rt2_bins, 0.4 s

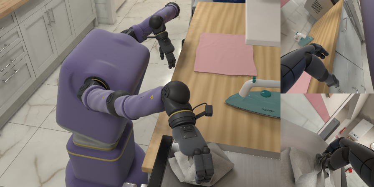R 644 -717 1174, 21 -45 -87, 35 -79 50, 0, tips 17 35 103, 26 48 105, 7 48 105. L 392 118 946, 7 8 -99, -69 73 1, 75, tips 17 5 106, 26 -86 107, 7 -86 107. Camera 656 -1144 1730, -25 76 -61, 96 27 -6

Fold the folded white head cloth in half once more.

0 128 124 128 125 126 128 255 128 128 128 128 128 128 128 128 128 128 128 128 128 128 128 24 128 128 128 128 128 128 128 128 128
